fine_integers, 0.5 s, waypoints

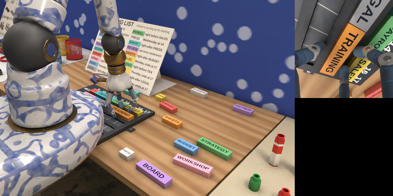R 388 83 34, 10 -2 -99, 99 0 10, 47, tips 0 -42 147, 22 14 147, -22 14 147. Base. Camera -199 -583 514, 66 61 -44, 68 -73 1
38832,8250,3432,21627,21518,860,4682,0,-4223,14700,2235,1375,14667,-2184,1368,14698,0,0,0

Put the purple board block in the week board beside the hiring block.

38818,8226,4682,21651,21496,882,4751,0,-4384,14658,2218,1347,14675,-2208,1368,14709,2,-1,0
